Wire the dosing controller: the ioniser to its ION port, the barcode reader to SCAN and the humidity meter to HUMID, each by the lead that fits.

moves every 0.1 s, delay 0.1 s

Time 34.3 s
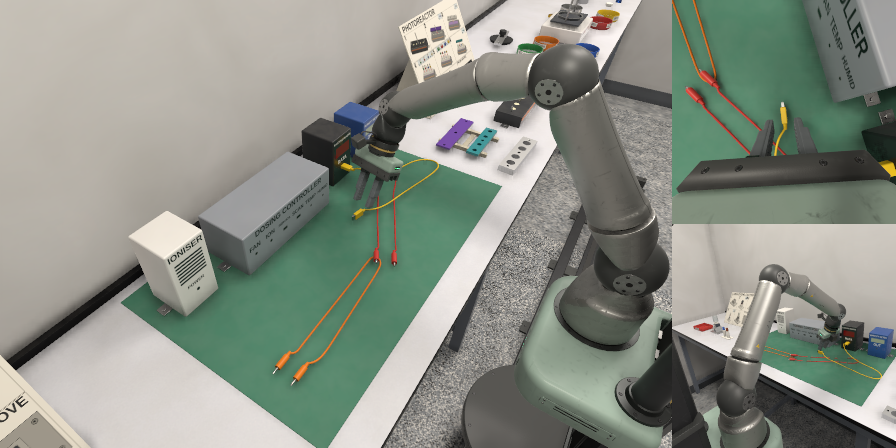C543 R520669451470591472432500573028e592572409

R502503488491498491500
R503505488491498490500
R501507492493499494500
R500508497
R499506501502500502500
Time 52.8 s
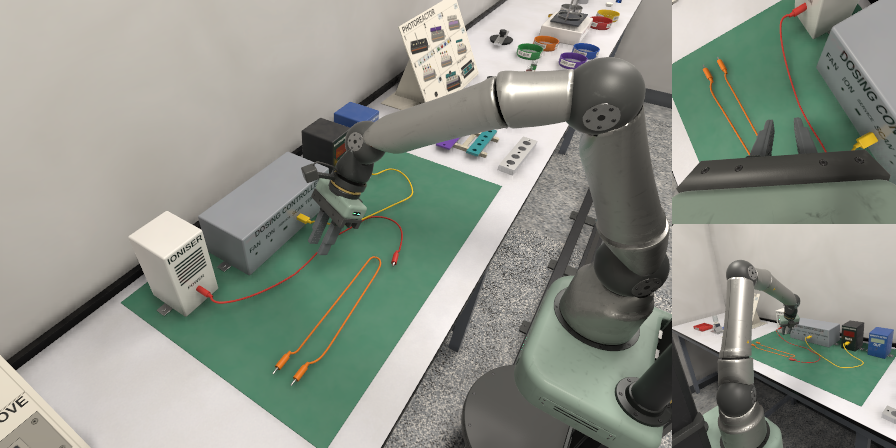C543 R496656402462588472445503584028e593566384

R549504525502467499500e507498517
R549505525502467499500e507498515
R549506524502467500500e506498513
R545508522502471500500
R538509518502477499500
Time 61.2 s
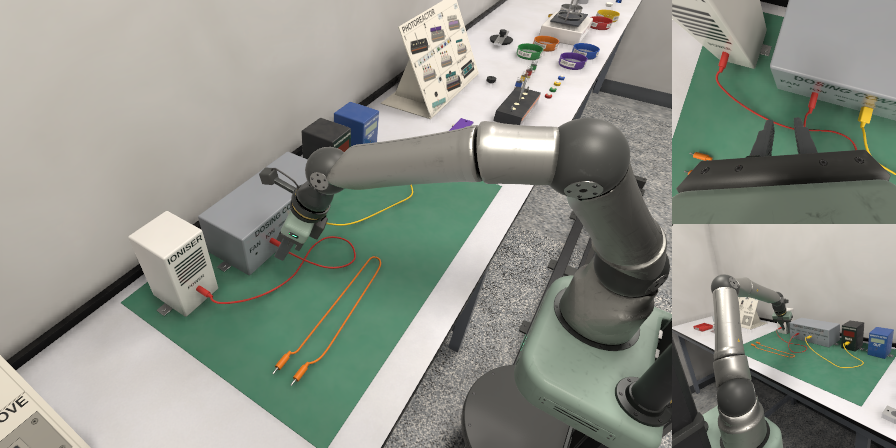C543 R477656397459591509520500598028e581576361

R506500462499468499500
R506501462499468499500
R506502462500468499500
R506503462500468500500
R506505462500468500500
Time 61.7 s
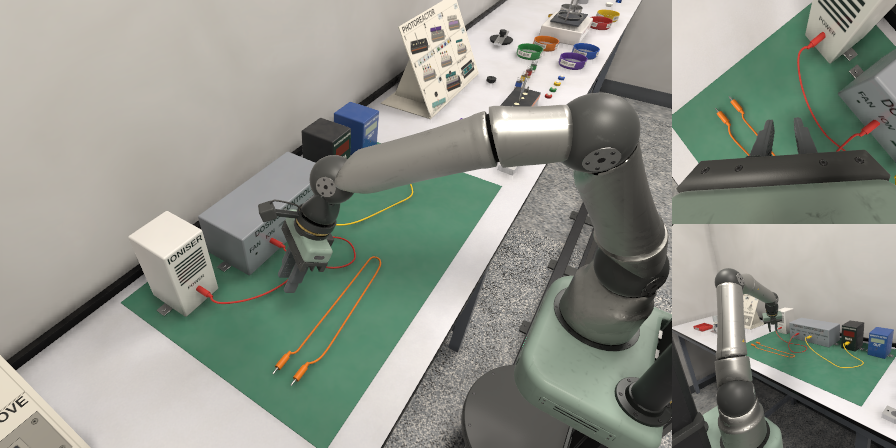C543 R480656376463591484460499591028e586572368

R506507463500469499500e492505502
R505509465500472499500e490507499
R504510469499477500500e490508499
R502512478499485500500
R499511486500493500500
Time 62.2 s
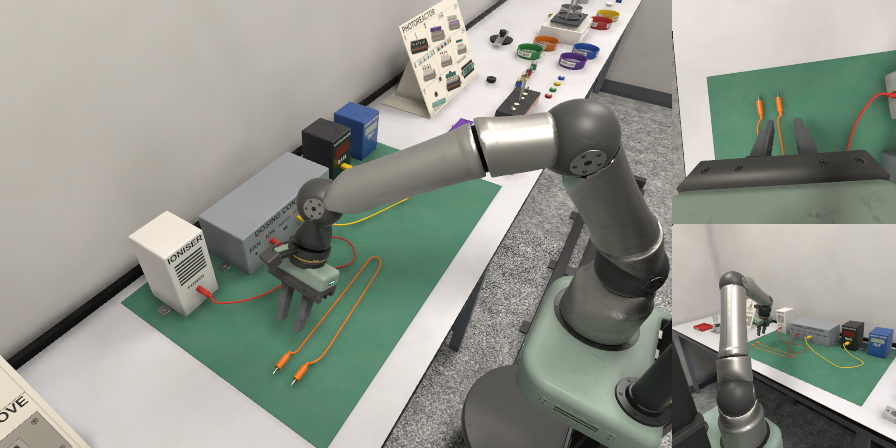C543 R482661357476591468420500560028e581574370

R499507494500497500500
hold
hold
hold
R498509497
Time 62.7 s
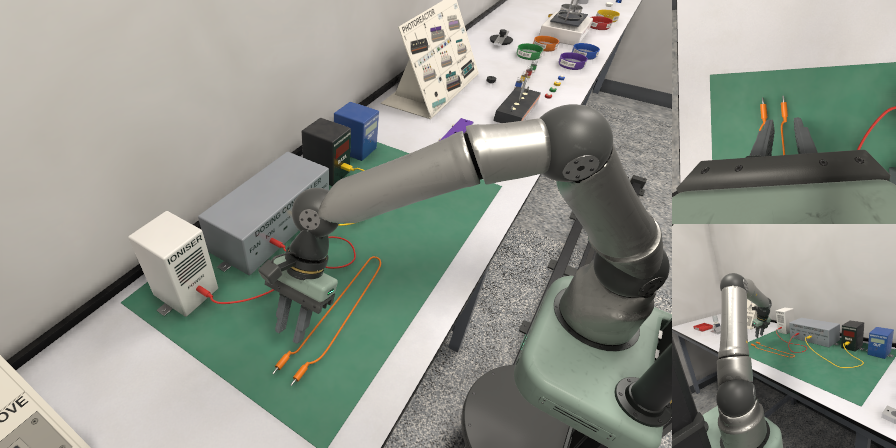C543 R482663355477591466417500556028e579576369

R495518493
R493524491500499500500
R494524491
R495520493500499500500
R496514494
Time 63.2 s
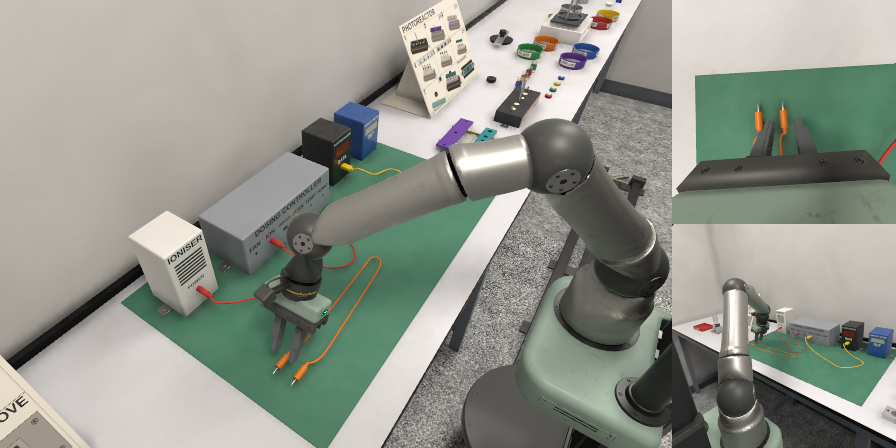C543 R479674351478591466417500555028e575580368

R497509497
R499505498
hold
R500501500
R500501500500500500472
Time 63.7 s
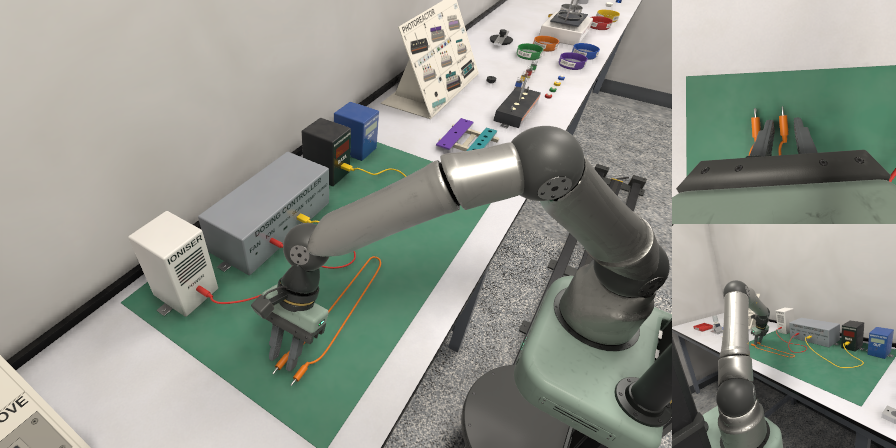C543 R478677350478591466416500555028e572583368

hold
hold
hold
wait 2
R500493502500501500500
R502486506500503500500
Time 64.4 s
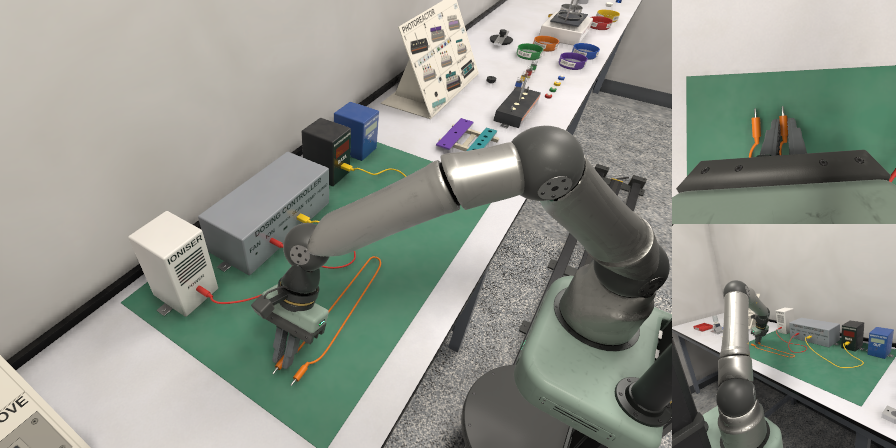C543 R478677350477591466417500555010e572583368

R506480517500507500500
R509480528500512500500
R512483539500519499500e521481504
R515488547500523499500e522481504
R517492550500525500500e522483506
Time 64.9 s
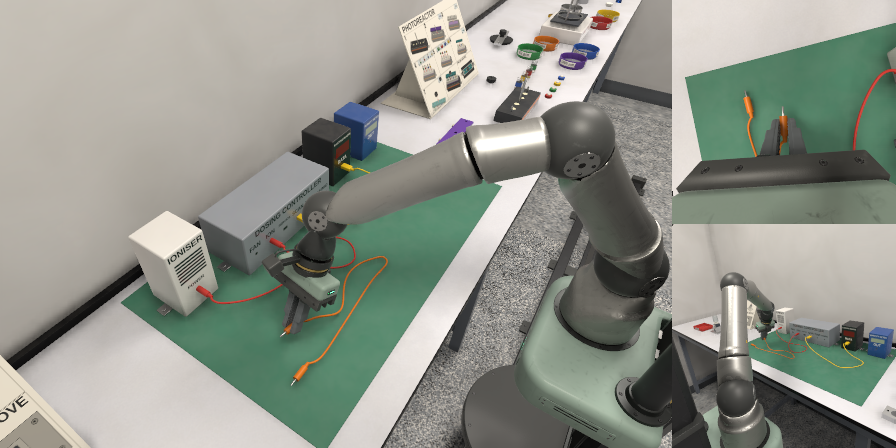C543 R483667364470591472432500573010e580575370

R518494552501526500500e521485506
R518496552501526500500e518488504
R518497552500526500500e515490503
R518498552500526499500
R518499552501526499500
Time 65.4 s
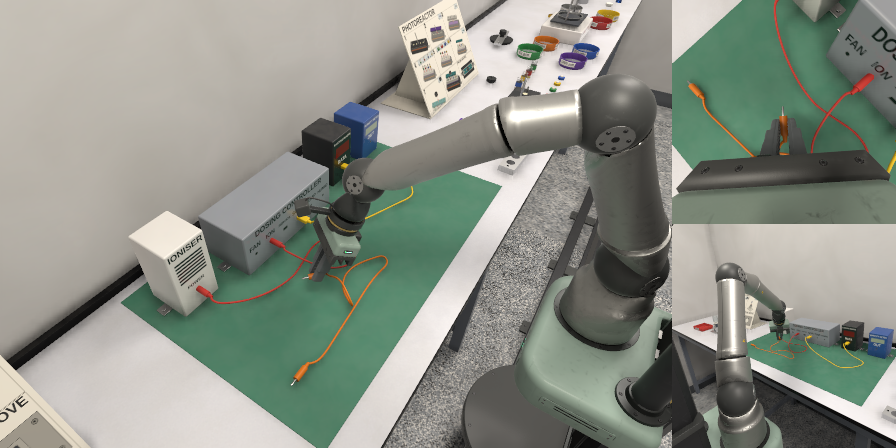C543 R494665393460591489476501597010e591567373

R517500552501526500500
R517500553500526500500
R517500553500526500500
R516501553501526500500e494504498
R514502553501525500500e488507497
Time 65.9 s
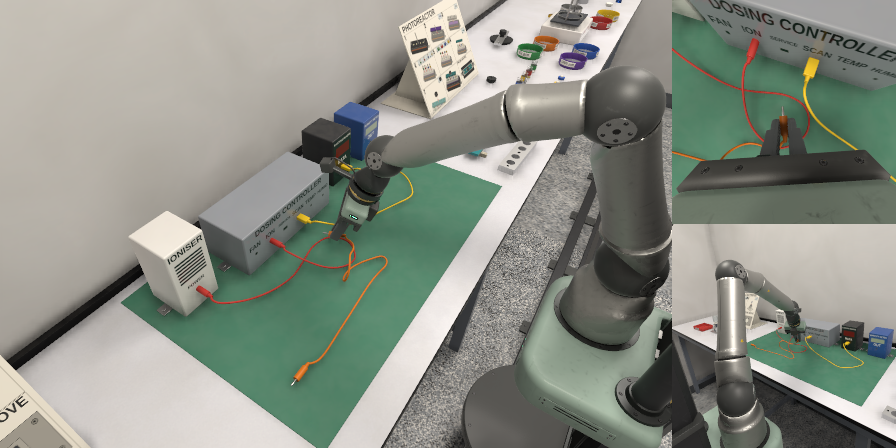C543 R504664422460591510525501597010e594566374

R510503552500523500500e483510501
R504503547500518500500
R498503539501513500500
R493504526501508500500
R491504515
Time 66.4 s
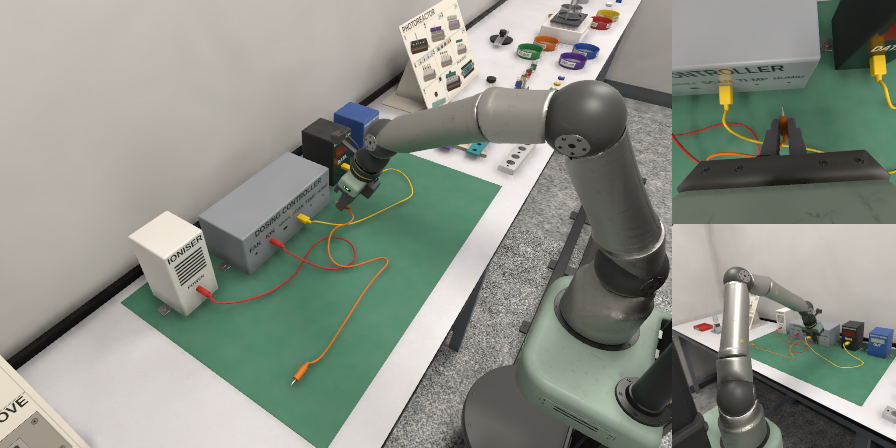C543 R507666447467591523557500582010e585571376

R494502507
R498500501500500500500
hold
hold
R497500504
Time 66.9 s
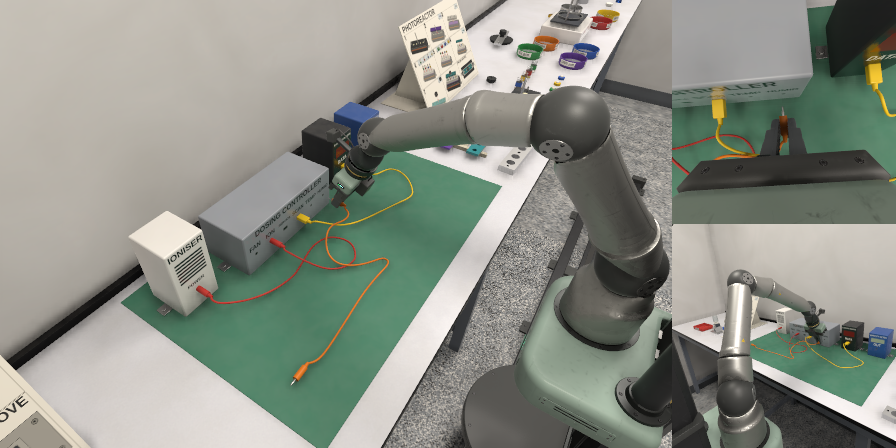C543 R505667449467591524558500581010e581574377

R494500507
R494500507
R495499504
R495499504
R495500504
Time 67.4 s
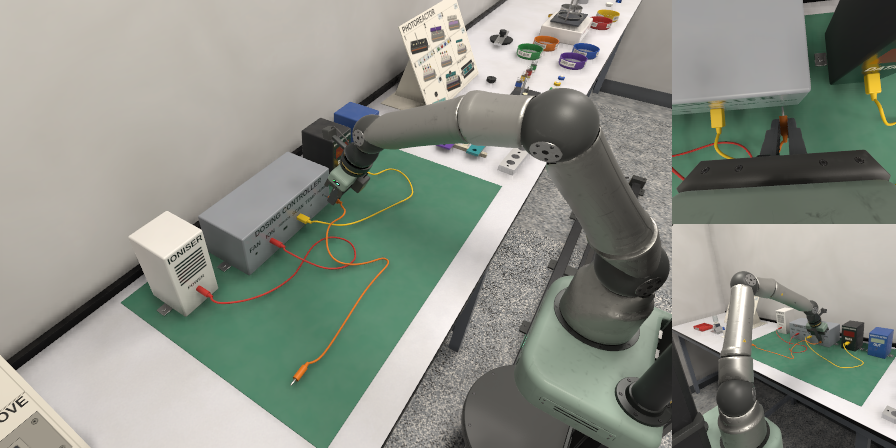C543 R502667452467591524558500581010e579575379

R494500504
R492500505
R490500507
R490500507
hold
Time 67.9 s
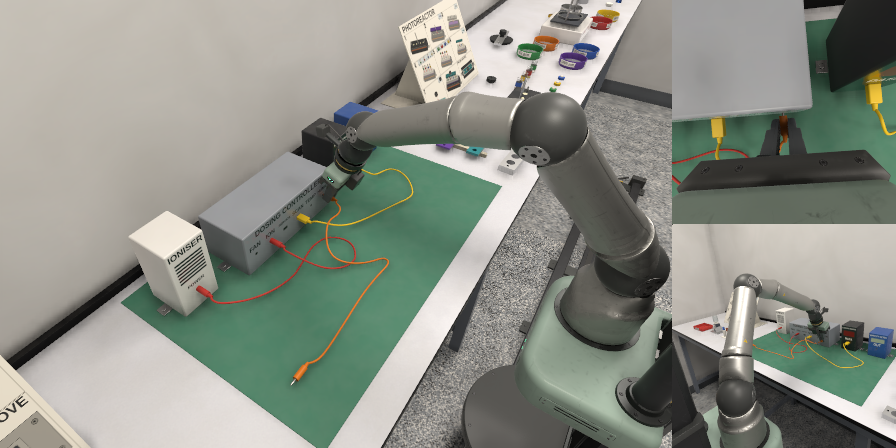C543 R499667454468592523558500581010e577578381

hold
R498500502
R501500500
hold
hold
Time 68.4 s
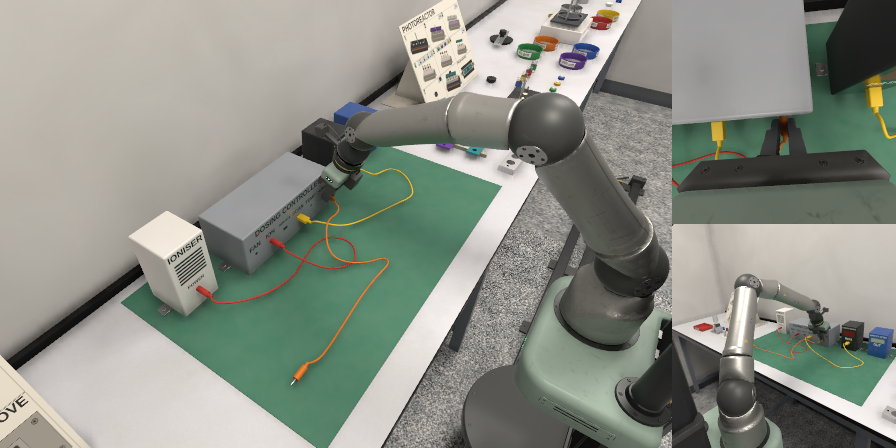C543 R499667455467591524558500581010e576578381

R502500500500500500517
hold
hold
R499500499
R500499499
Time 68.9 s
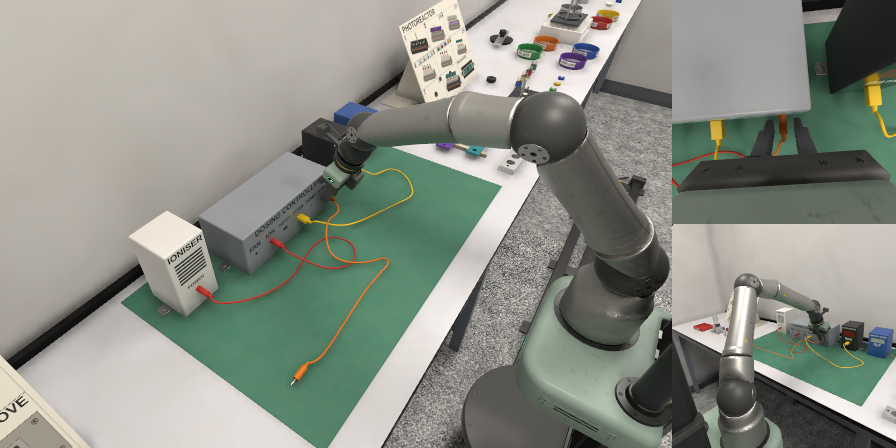C543 R499667455467591524558500581027e577577381

R502493497500499500500
R504486492500498500500e508493493
R505481481500495500500
R505481470500490500500
R503484459500483500500
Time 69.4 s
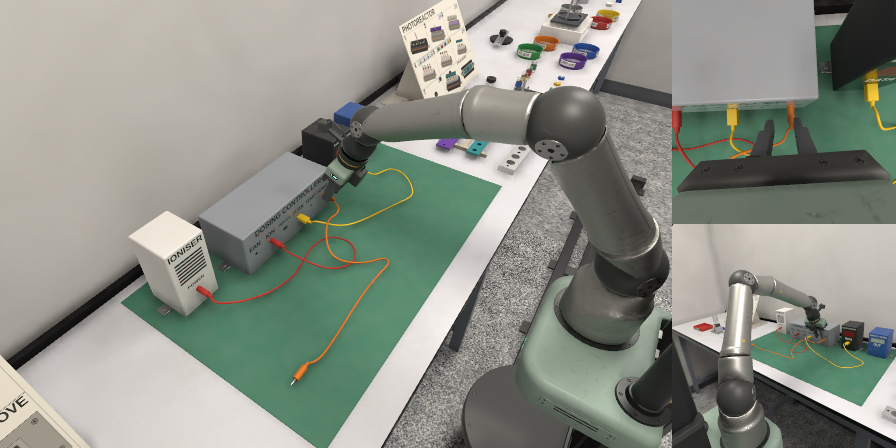C543 R501660448465591522553500585027e581574378

R499488450500478500500
R497492445500476500500
R496496444500475500500
R495498445500475500500e513494496
R494499445499474500500
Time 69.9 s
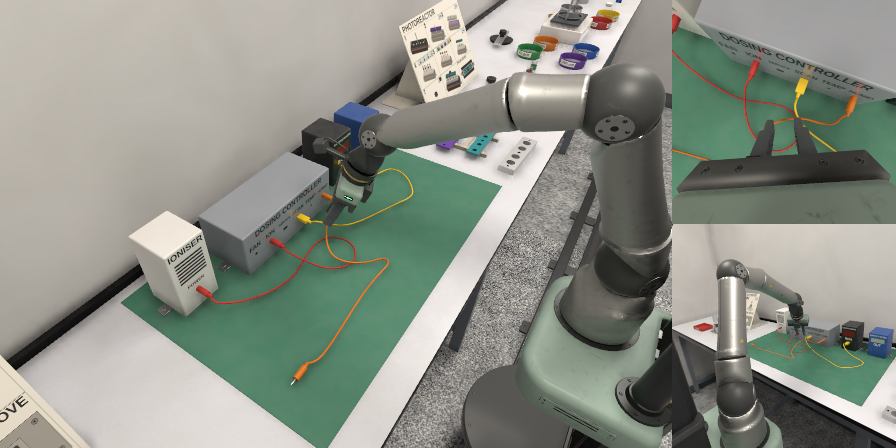C543 R499655420459591506513499599027e594565376

R495501444499474500500
R495502445500474500500
R495502445500474500500
R495502445499474500500
R495504445499474500500
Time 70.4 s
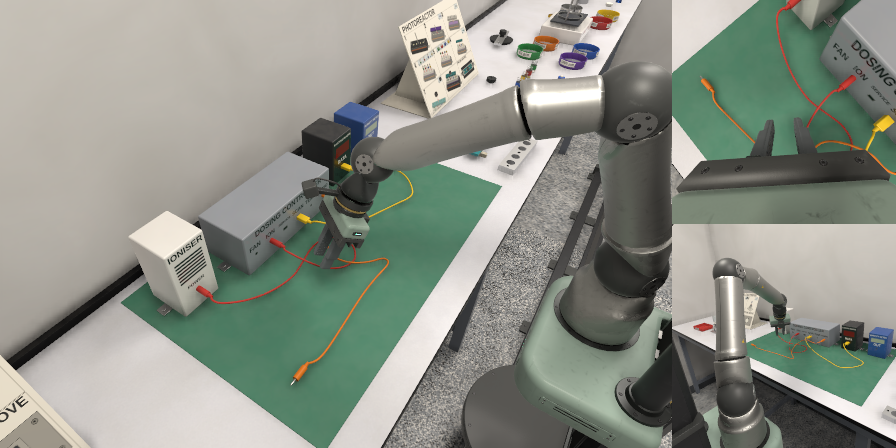C543 R496656389461591485463500593027e597564374

R495505445499474500500e490506492
R495506446499475500500e488508490
R495506447500476501500e486509491
R495508454500480500500e486509491
R496509462499485500500e487509492
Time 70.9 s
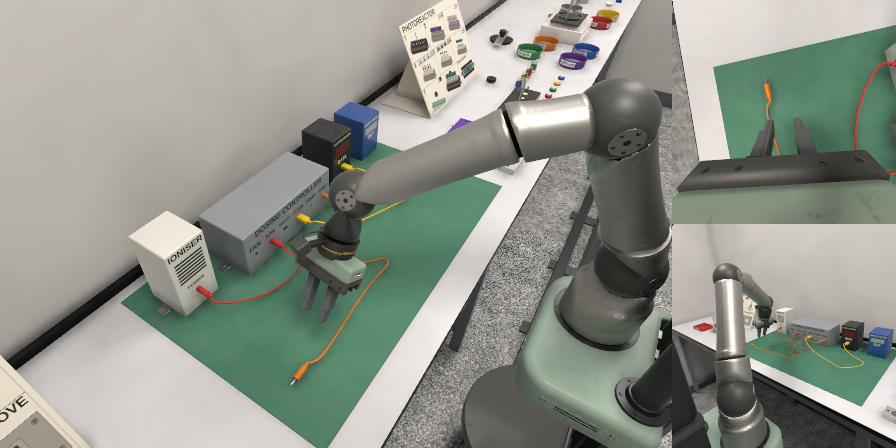C543 R492659360472591469425500566027e591568370

R496510474499491500500
R497509485500495500500
R498506494
hold
hold
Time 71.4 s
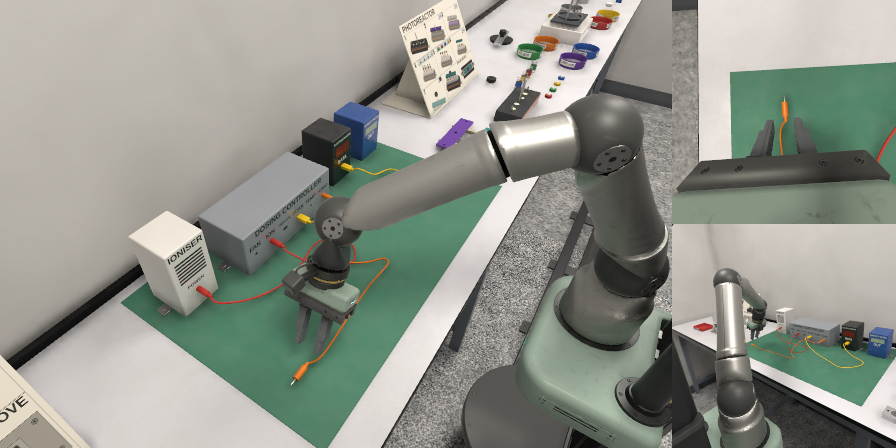C543 R491663350477591465417500555027e586571367

hold
R498508497
R495518493
R492523491499500501500
R492523492
R495519493
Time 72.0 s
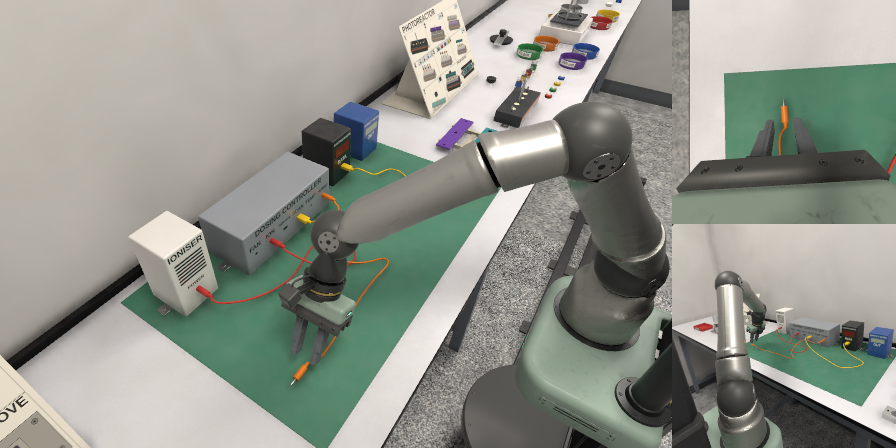C543 R488670347476591465417500555027e582574367

R497515494
R498509496
R498505498
R499502499
hold
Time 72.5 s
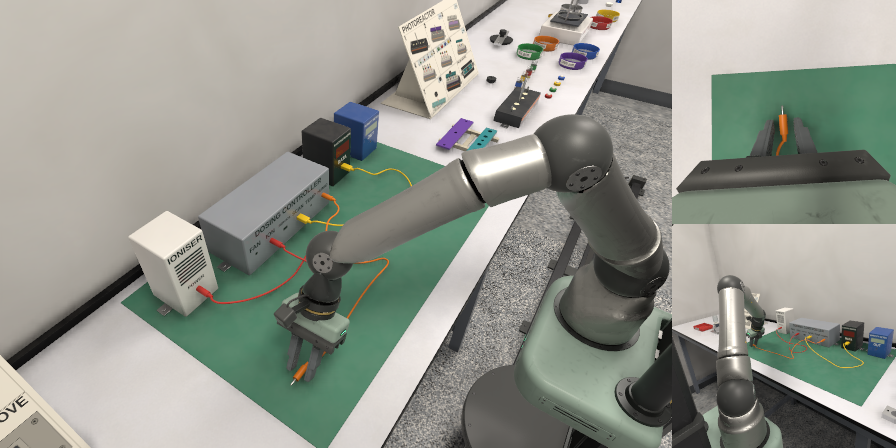C543 R486677345476590464417500555027e578578366

R500500500500500500472
hold
hold
hold
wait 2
R502490506500502500500
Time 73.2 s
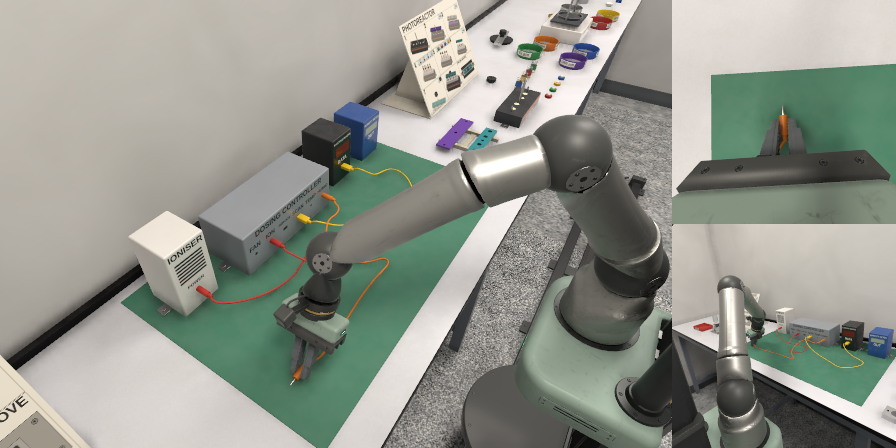C543 R486677344476590464417500556010e578578366

R505481515500504500500
R511479531500508500500
R515484544500511499500e521483511
R517487550500513499500e521484512
R517491550500514500500e520485513
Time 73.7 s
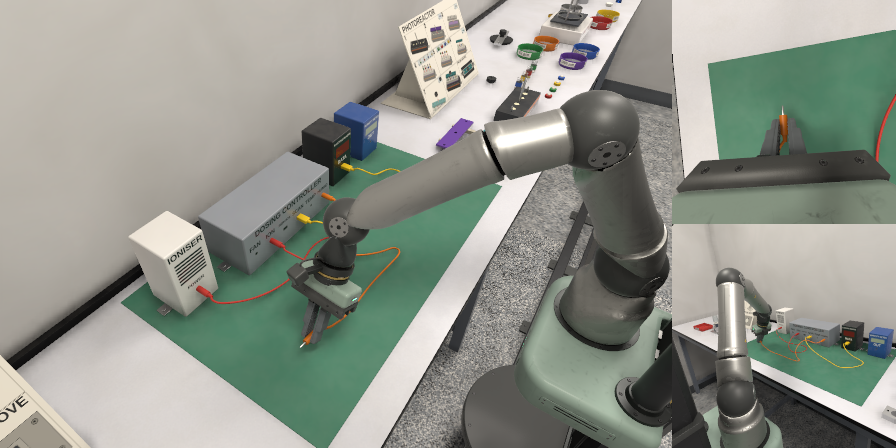C543 R492668360472590468425500567010e586571369

R518494552500515500500
R519496552500515500500
R518497552501515500500
R518497552501516499500
R519498552500516499500
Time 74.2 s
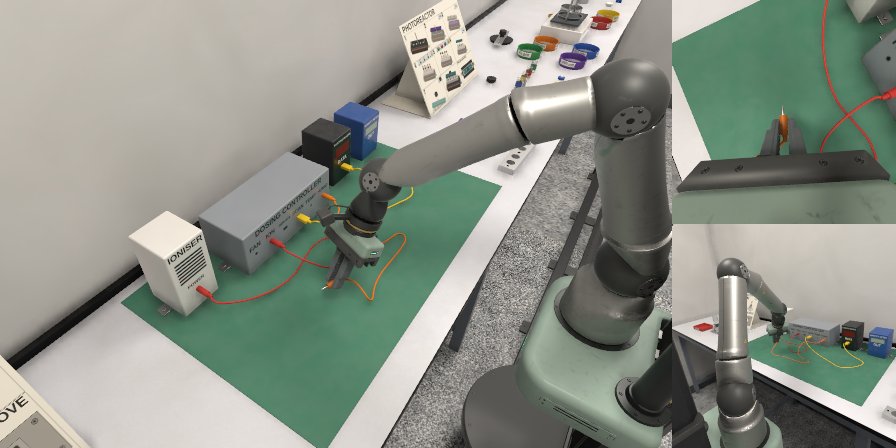C543 R503665388463590478448500585010e596564377

R519498552500515500500
R518498552500515500500e508496508
R518499552500515500500e506498506
R518500551501516500500
R519499552501516499500
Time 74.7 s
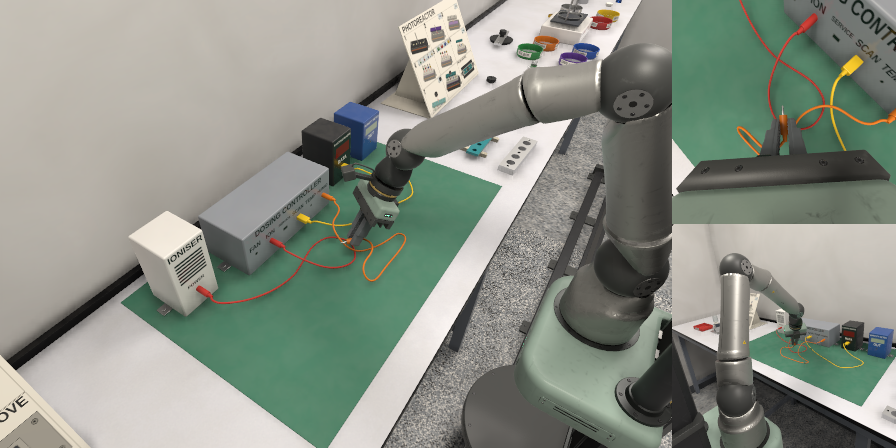C543 R514665417458590489475500597010e602562383

R519499552500515499500
R518500553500515500500
R518500552500516500500
R518500553500516500500
R518500553501515500500e491504510
